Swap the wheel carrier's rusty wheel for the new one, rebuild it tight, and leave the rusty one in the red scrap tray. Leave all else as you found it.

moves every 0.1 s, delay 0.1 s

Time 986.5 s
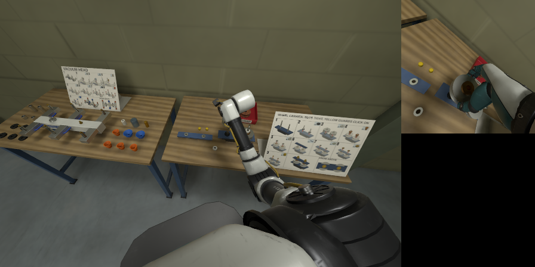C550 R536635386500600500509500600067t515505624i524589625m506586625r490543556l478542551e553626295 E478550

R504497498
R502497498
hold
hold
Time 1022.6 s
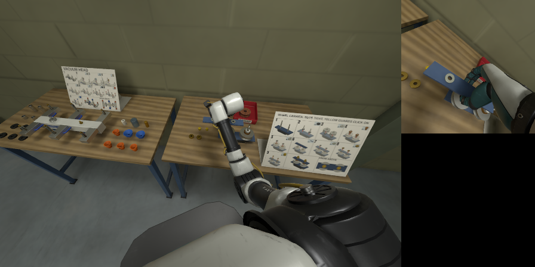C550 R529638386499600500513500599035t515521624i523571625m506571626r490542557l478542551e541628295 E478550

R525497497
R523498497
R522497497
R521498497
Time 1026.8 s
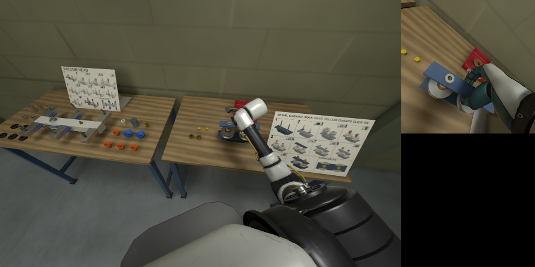C550 R551644385499600500513500599035t515521624i523571625m506571626r490542557l478542551e571623289 E478550

R500499499
R500499498
R499499498
hold
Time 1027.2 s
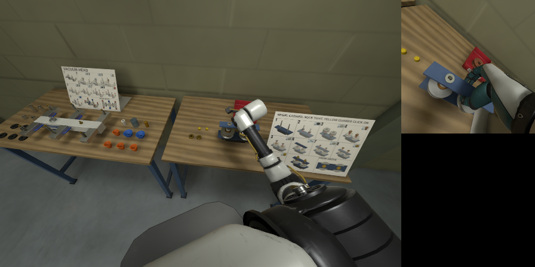C550 R551645385499600500513500599035t515521624i523571625m506571626r490542557l478542551e571623288 E478550

hold
R499496499
Rm500489497r500501499
hold
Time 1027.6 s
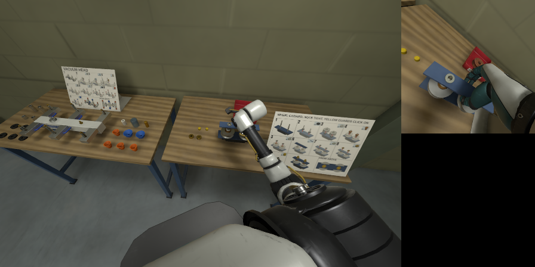C550 R551645385499600500513500599035t515521624i523571625m506571626r490542557l478542551e571623288 E478550

hold
R499497499
R500499499
R499500499
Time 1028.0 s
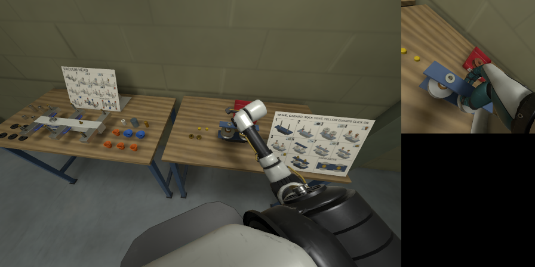C550 R551645385499600500513500599035t515521624i523571625m506571626r490543556l478542551e571623288 E478550

R499501498
R499501499
R499501499
R499501499
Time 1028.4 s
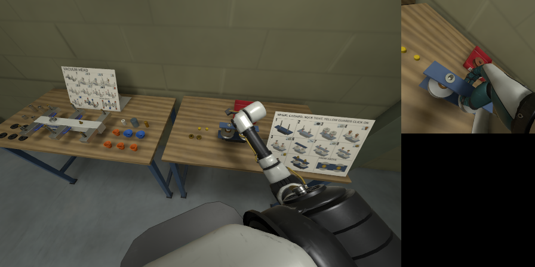C550 R551647385499600500513500599035t515521624i523571625m506571626r490543556l478542551e571624288 E478550

R499501498
R499501498
R500499499
R500499499
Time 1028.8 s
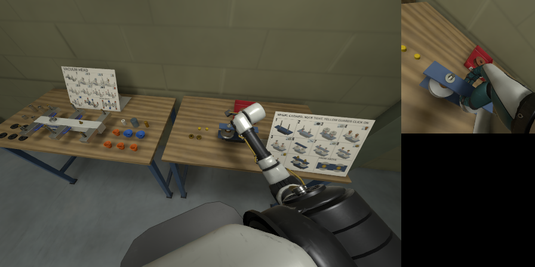C550 R551649385499600500513500599035t515521624i523571625m506571626r490543556l478542551e570624287 E478550

R499499499
hold
R499498499
R500498499
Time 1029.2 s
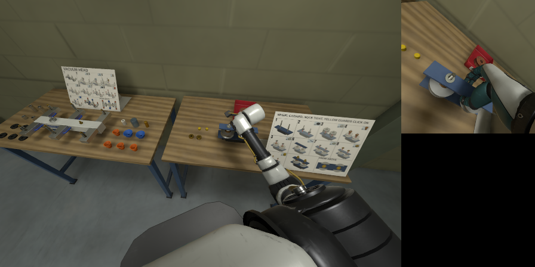C550 R551650385499600500513500599035t515521624i523571625m506571626r490543556l478542551e570625286 E478550

R500499499
R499499499
R499499499
R499499499
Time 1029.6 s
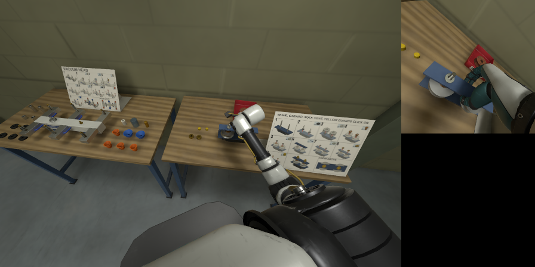C550 R551651385499600500513500599035t515521624i523571625m506571626r490543556l478542551e570625286 E478550

R499499499
R499500499
R499501499
R499497499
hold
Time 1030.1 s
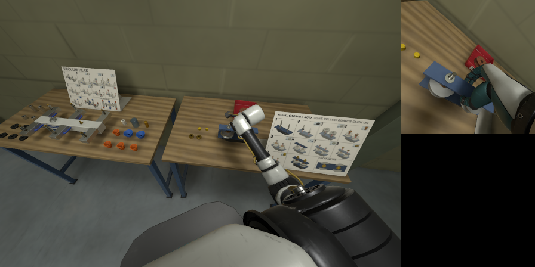C550 R551651385499600500513500599035t515521624i523570625m506570626r490543556l478542551e570625287 E478550

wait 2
R499497499
hold
R499499499t501516497i500493499m500492498
Rt500505499i500498499m500497499
Rt500499500i500501500m500501500
Rt500497500i500503500m500503500
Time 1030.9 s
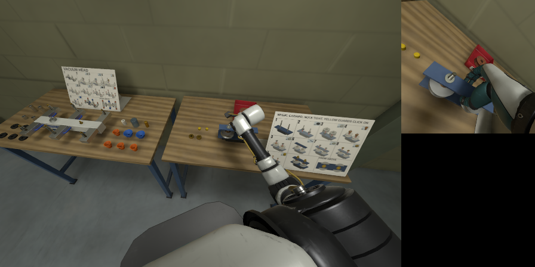C550 R551651385499600500513500599036t515520624i524571625m506571626r490543556l478542551e570625286 E478550

Rt500495500i500505500m500505500
Rt500489500i500512500m500514499r500498503l500498504
Rt500492500i500510500m500511499r500498506l500499503
Ri500506500m500506499r500498506l501498506
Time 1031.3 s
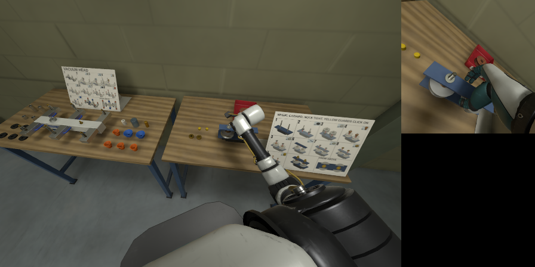C550 R551651385499600500513500599049t515514625i524578625m506578626r490542557l478541552e570625286 E478550

Ri500501500r500500502l501499504
Rt500501500m500499500r500500502l500500503
Rt500501500r500500502l500500502
Rl500500502
Rr500500502
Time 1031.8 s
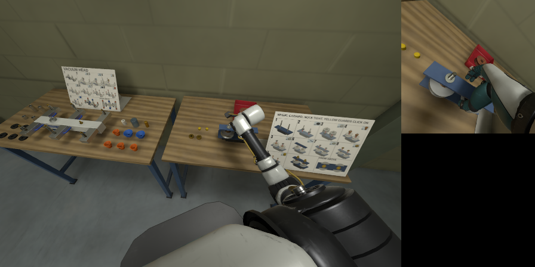C550 R551651385499600500513500599058t515510625i524583625m506584625r490541564l478539558e570625286 E478550

Rr500500502
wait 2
R499490499
R499481498
R499477499
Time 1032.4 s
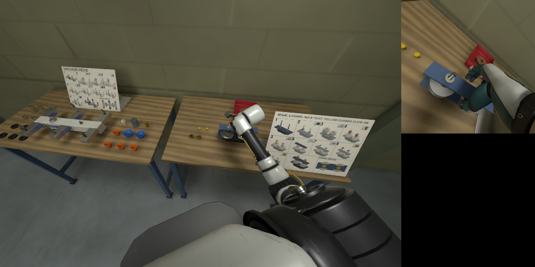C550 R551650385499600500513500599058t515510625i524583625m506583625r490541566l478539559e570625287 E478550

R499478499
R499478499
R498479499
R488484501500500499500
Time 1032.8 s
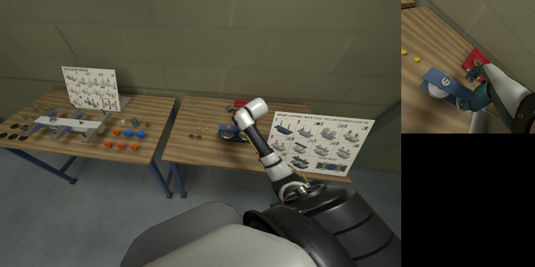C550 R551643385499600500513500599058t515510625i524583625m506583625r490541566l478539559e572622289 E478550

R478491502
R470495501
R468496501
R464498501
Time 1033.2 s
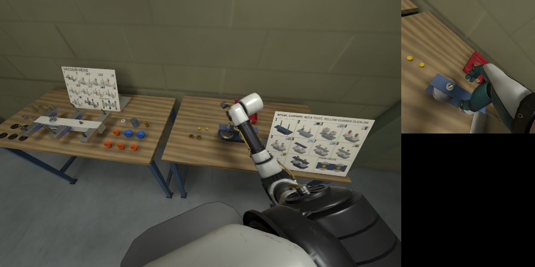C550 R545637385500600500513500599058t515510625i524583625m506583625r490541566l478539559e562625293 E478550

R462499502
R460502501500499500500
R459504501
R460507500
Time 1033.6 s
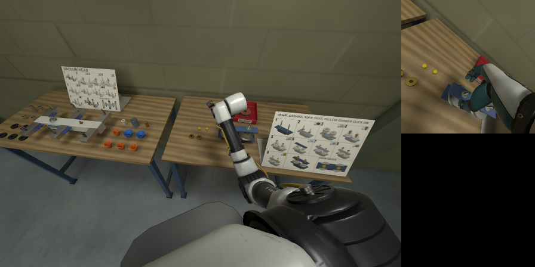C550 R529638386500600500513500599058t515510625i524583625m506583625r490541566l478539559e542628295 E478550

R461510500
R463515500501499500500
R466518499
R469521498500499500500
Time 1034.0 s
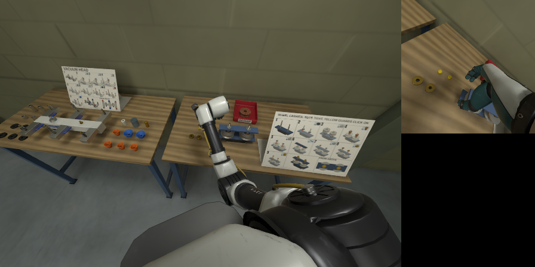C550 R513643387500600500512500599058t515510625i524583625m506583625r490541566l478539559e525629292 E478550

R471523499
R474524499
R477524499
R481522499
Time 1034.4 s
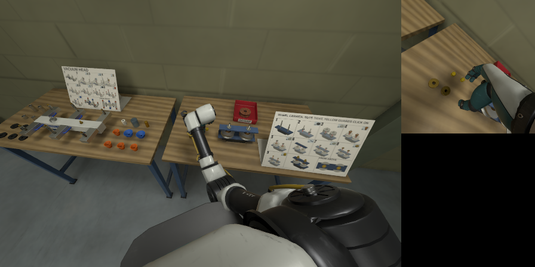C550 R502651387500600500511500599058t515510625i524583625m506583625r490541566l478539559e516628289 E478550

R484520499501499500500
R491512499
hold
hold
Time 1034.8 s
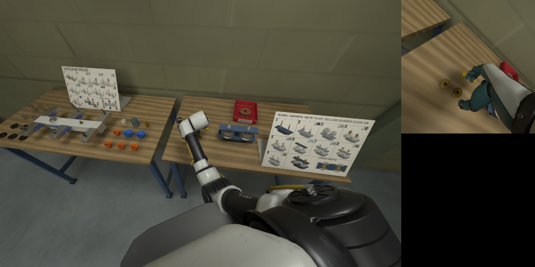C550 R495661387500600500510500599058t515510625i524583625m506583625r490541566l478539559e512628287 E478550

hold
R499498498t500499500i499501500m500499500
Rt500494501i498507501m499490497
Rt500487501i495515501m498471481
Rt501482499i494518499m499465463
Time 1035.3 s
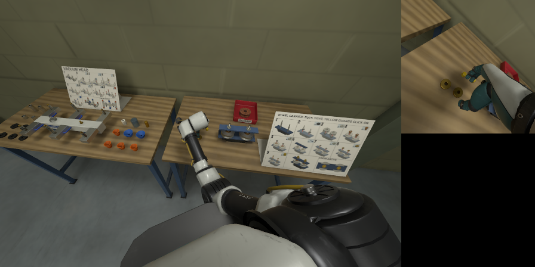C550 R494661387500600500510500599059t515509625i523586626m506580624r490541566l478539559e512628287 E478550

Rt501484497i494514497m501474460
Rt500490498m501489473
hold
Rm501499494
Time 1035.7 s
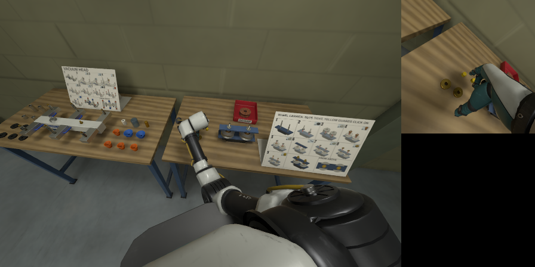C550 R494661387500600500510500599071t515489623i516605624m506544581r490541566l478539559e512628286 E478550

Rm500500496
R500501499t500511502i499489502
R500505499t500517502
R501509499t500515501i500487501
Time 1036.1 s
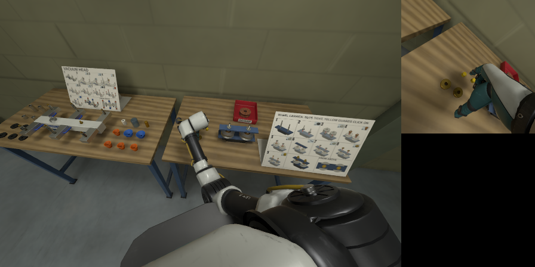C550 R494661387500600500510500599068t515490624i515603625m506543575r490541566l478539559e512628287 E478550

R501510500t500510500i500489500
R501510500500500500500t500509499i500490499
R500510499t500511500i500490500
R500510499t500502500i500499500
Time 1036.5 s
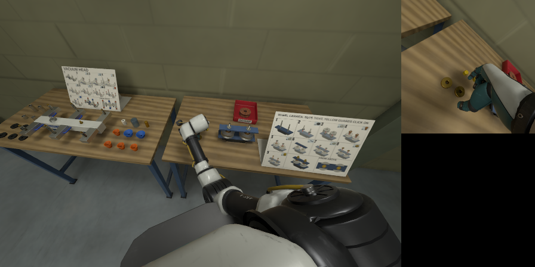C550 R495666387500600500510500599042t515508625i515586625m506543575r490541566l478539559e513629286 E478550

R500509499t501508500i501492500m501500498r500500499l500500499
R500509499t500502500i500495500m501500500r500500501l501500500
R500509499r500500501
R500508499t500503499i500495499m499500500r500500501
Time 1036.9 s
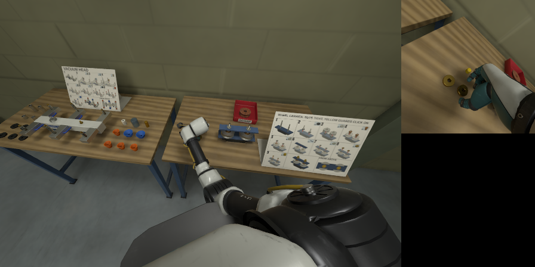C550 R495671387500600500510500599029t515516625i515578625m506543574r490541565l479539559e514629286 E478550

Rt500501500i500501500
Ri500501500
hold
Rt500499500m501500501
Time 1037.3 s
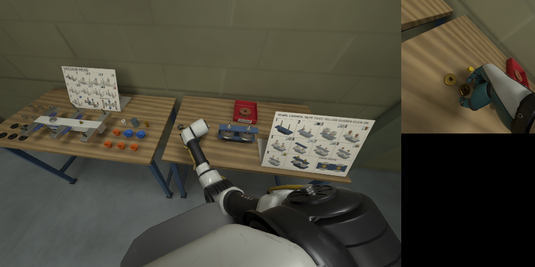C550 R495673387500600500510500599029t515516625i515577625m506543574r490541566l479539559e514629286 E478550

hold
hold
R499500499
R498501499
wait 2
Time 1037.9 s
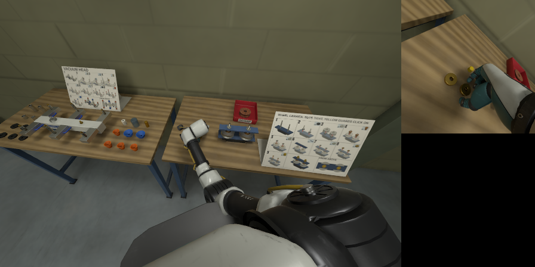C550 R495674387500600500510500599029t515516624i515577625m507543575r490541566l479539559e514629286 E478550

hold
Rt500505500i500495500
hold
Rt500505500i500495500
Rt500505500i500495500
Rt500504500i500495500
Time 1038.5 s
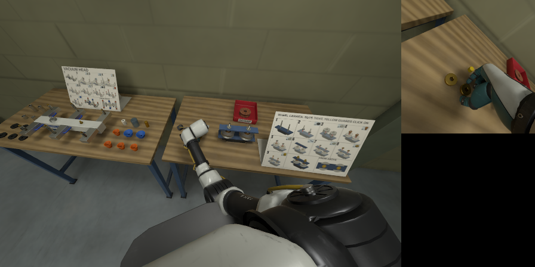C550 R495674387500600500510500599023t515520625i515573625m507543575r490541566l479539559e514629286 E478550

Rt500505500i500495500
Rt500505500i500495500
Rt500502500i500495500
Rt500503499i500497499
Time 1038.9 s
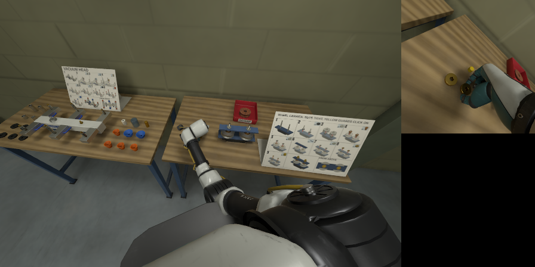C550 R495674387500600500510500599015t515525625i515567626m507543575r490541566l479539559e514629286 E478550

Rt500507498i501494498m500500498r500500498l500500499
Rt500510498i501492498m500500497r500500497l500500497
Rm500500497r500500497
Rt501509498i501492498m500500497r500500497l501500497
Rm500500497r500500497
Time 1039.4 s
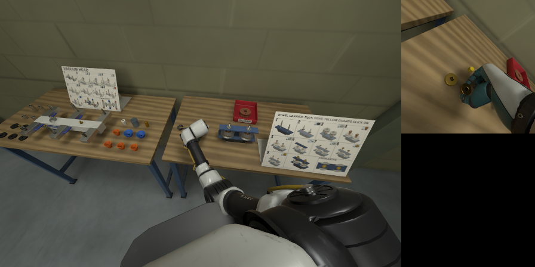C550 R495674387500600500510500599014t515526624i515566625m507543572r490540564l479539557e514629286 E478550

Rm500500497r500500497l500500498
hold
Rm500500497r500501497l500500498
hold
Rm500500497r500501497l500501498
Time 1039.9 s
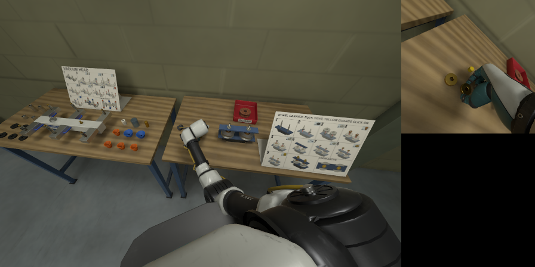C550 R495674387500600500510500599014t515526624i515566625m507543568r490540560l479539554e514629286 E478550

hold
Rm500500497r500501498l500501499
R500496498
R500488498
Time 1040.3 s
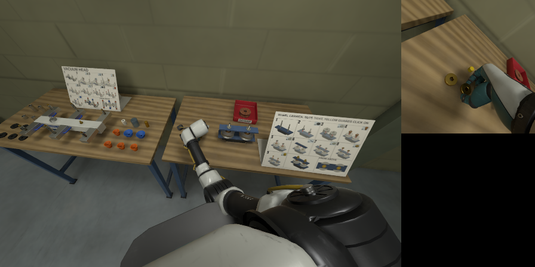C550 R495674387500600500510500599014t515526624i515566625m507544564r490542557l479541552e514629286 E478550

R500479499m500502499r499501499l500501499
R501472499
R503469499
R506467499
